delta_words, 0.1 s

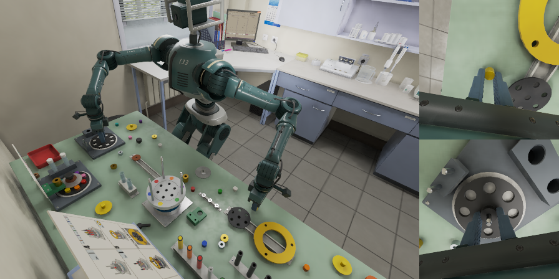R -494 700 820, 0 100 0, -32 0 95, 27. L 235 719 475, 1 100 -1, -60 0 -80, 17. Base. Camera 739, 4 63 77, 100 -7 0

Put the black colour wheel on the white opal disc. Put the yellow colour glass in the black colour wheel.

R down 1 tipaway 0 open 11 L right 0 close 6 B500500500
